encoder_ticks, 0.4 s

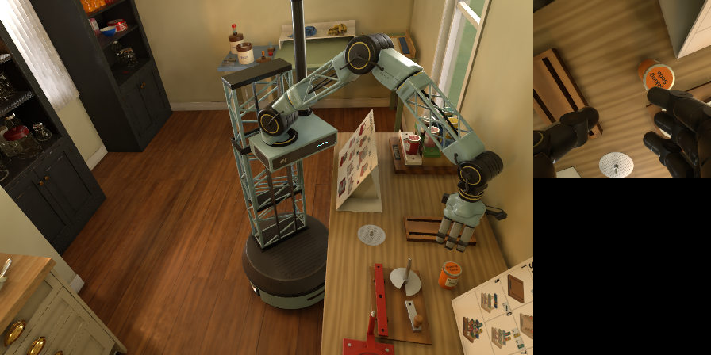R joints -27 46 -18 80 16 57 70, 813 210 179, -1 0 -100, 41 -91 -1, 64, tips 0 -39 176, 30 37 178, 0 48 178, -30 39 178. Torso joints 581. Base. Camera 1201 -566 1084, -71 29 -64, 47 87 -12
1745,2573,1840,2959,2232,2698,2850,64,0,-39,176,30,37,178,0,48,178,-30,39,178,581,0,0,2048

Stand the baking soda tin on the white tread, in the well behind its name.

1770,2653,1793,2875,2291,2711,3035,64,0,-39,175,30,37,177,0,48,178,-30,39,178,581,0,0,2048
